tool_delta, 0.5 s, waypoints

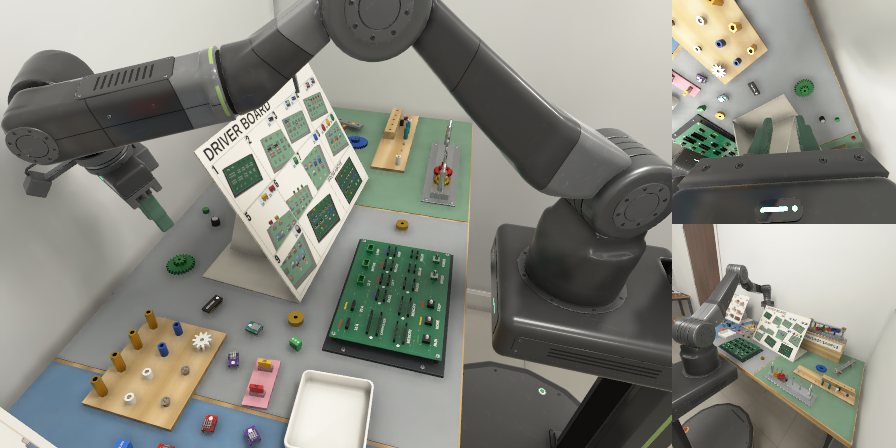R -271 410 537, 21 95 21, -71 0 70, 33. Camera 1372, 0 62 79, 100 -1 0

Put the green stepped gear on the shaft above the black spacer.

R520517574499500499500
